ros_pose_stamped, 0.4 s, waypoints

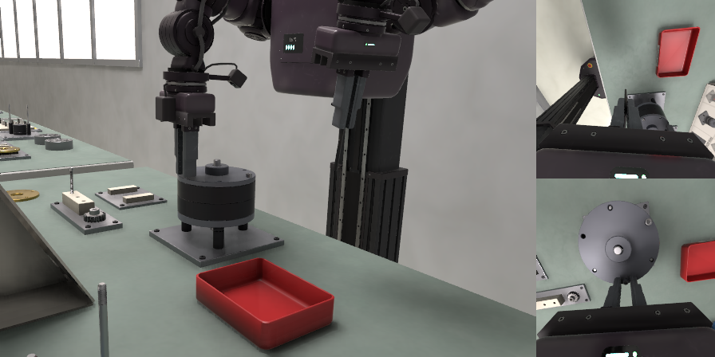R 464 75 136, 0 0 -100, 12 99 0, 16. L 333 285 231, -4 -17 -98, 98 -21 -1, 5. Base. Camera 855 725 293, -64 -74 -22, -76 65 4
right_pose: {position: {x: 0.4643, y: 0.0754, z: 0.1362}, orientation: {x: 0.058, y: 0.998, z: 0.000, w: 0.002}}
right_gripper: {position: 0.0161}
left_pose: {position: {x: 0.3330, y: 0.2853, z: 0.2313}, orientation: {x: 0.774, y: 0.627, z: -0.072, w: 0.054}}
left_gripper: {position: 0.0046}
base: {forward: 0.0000, left: 0.0000, turn_left: 0.000}

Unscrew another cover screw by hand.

right_pose: {position: {x: 0.4641, y: 0.0754, z: 0.1357}, orientation: {x: 0.485, y: 0.874, z: -0.001, w: 0.001}}
left_pose: {position: {x: 0.3327, y: 0.2854, z: 0.2313}, orientation: {x: 0.774, y: 0.627, z: -0.072, w: 0.054}}
left_gripper: {position: 0.0000}
base: {forward: 0.0002, left: 0.0001, turn_left: 0.000}
